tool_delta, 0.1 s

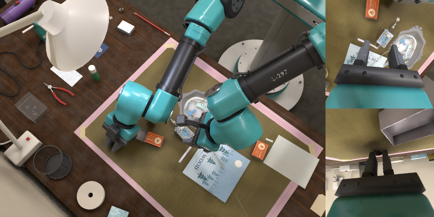R -153 877 224, -38 80 -46, 77 0 -64, 16. L 86 798 233, -47 87 17, 35 0 94, 47. Camera 899, 0 93 36, 100 0 0

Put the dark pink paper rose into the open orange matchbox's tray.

R493503486498500497499 L500500500
